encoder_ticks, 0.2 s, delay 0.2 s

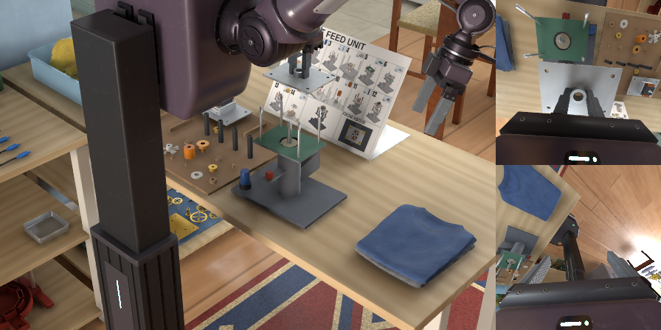R joints -1 135 -17 114 -76 51 153, 271 -439 1208, -36 17 -91, -73 -67 16, 110. L joints 103 17 -112 93 -71 11 -13, 479 43 1068, 0 0 -100, -1 100 0, 30. Torso joints 879. Base. Camera -842 -1053 1914, 60 58 -55, 69 -72 -1
2041,3580,1858,3348,1180,2628,3788,110,3218,2238,777,3110,1235,2170,1896,30,879,0,0,2048

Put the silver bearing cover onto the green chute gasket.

2040,3580,1860,3348,1181,2627,3790,110,3253,2191,798,3250,1249,2166,2089,15,880,0,0,2048
